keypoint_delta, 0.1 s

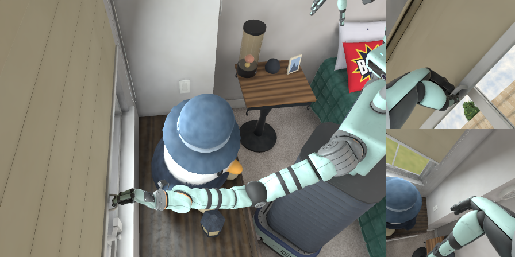R 427 552 850, 0 100 0, -78 0 62, 81, tips 13 -10 103, 18 89 104, 3 89 105. L -237 864 358, -94 28 -20, 28 96 6, 0, tips 14 -38 103, 18 -47 105, 5 -48 105. Camera 2185, 0 80 59, 100 0 0

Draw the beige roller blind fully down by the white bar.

R501500500499500500499499500 L501553501500502499500502499t505469478i497527484m500514493
